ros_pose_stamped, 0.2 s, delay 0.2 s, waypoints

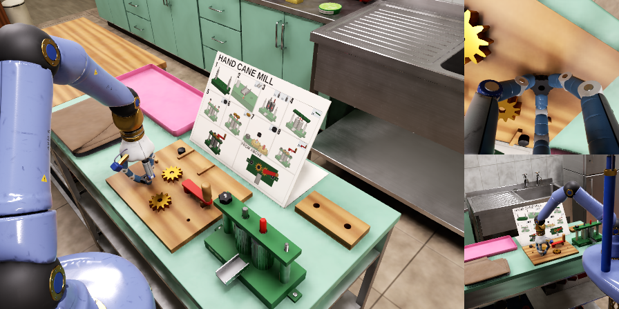R 408 336 17, 0 0 -100, 6 100 0, 20, tips 0 -18 146, 15 9 146, -16 9 146. Base. Camera 116 -414 720, 49 59 -64, 74 -67 -5
pose: {position: {x: 0.4083, y: 0.3363, z: 0.0166}, orientation: {x: -0.030, y: -1.000, z: -0.001, w: 0.001}}
gripper: {position: 0.0197}
thumb: {thumb_x: 0.0000, thumb_y: -0.0179, thumb_z: 0.1460}
index: {index_x: 0.0154, index_y: 0.0089, index_z: 0.1462}
middle: {middle_x: -0.0156, middle_y: 0.0087, middle_z: 0.1464}
base: {forward: 0.0000, left: 0.0000, turn_left: 0.000}

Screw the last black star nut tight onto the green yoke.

pose: {position: {x: 0.4097, y: 0.3247, z: 0.0824}, orientation: {x: -0.029, y: -1.000, z: 0.001, w: 0.002}}
gripper: {position: 0.0038}
thumb: {thumb_x: 0.0000, thumb_y: 0.0061, thumb_z: 0.1325}
index: {index_x: -0.0136, index_y: -0.0081, index_z: 0.1242}
middle: {middle_x: 0.0145, middle_y: -0.0078, middle_z: 0.1240}
base: {forward: 0.0000, left: -0.0004, turn_left: -0.001}
